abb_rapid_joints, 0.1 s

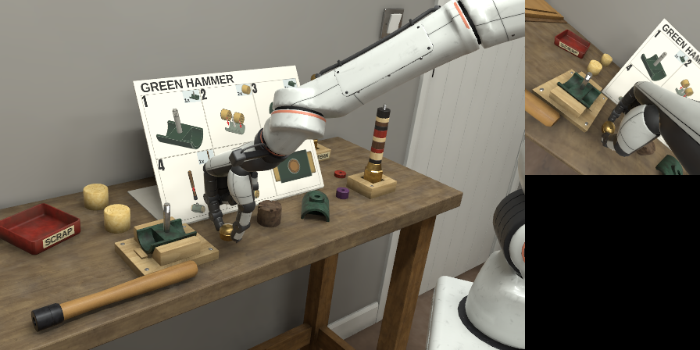R joints -9 1 126 -54 35 62, 582 18 41, 0 0 -100, 89 -46 0, 15, tips 22 38 176, 23 86 178, 9 64 89, -14 61 80, -31 60 72. Torso joints 430. Base. Camera 242 878 561, 28 -87 -41, -94 -34 7
MoveAbsJ [-8.7,0.6,125.7,-54.1,34.8,62.2], vmax, fine, tool0;
g_MoveTo 15.0;
Set_thumb [21.7,38.4,176.4];
Set_index [22.9,85.7,177.5];
Set_middle [9.1,63.6,89.0];
Set_ring [-14.0,61.1,79.7];
Set_little [-31.0,59.6,72.4];
Set_torso [430.0];
Set_base [0.0,0.0,0.0];

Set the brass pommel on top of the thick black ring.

MoveAbsJ [-8.7,0.5,125.5,-53.5,35.2,61.5], vmax, fine, tool0;
g_MoveTo 0.4;
Set_thumb [22.7,51.5,173.3];
Set_index [24.5,73.8,173.8];
Set_middle [9.1,63.1,89.5];
Set_ring [-14.4,60.7,79.8];
Set_little [-30.5,59.7,72.6];
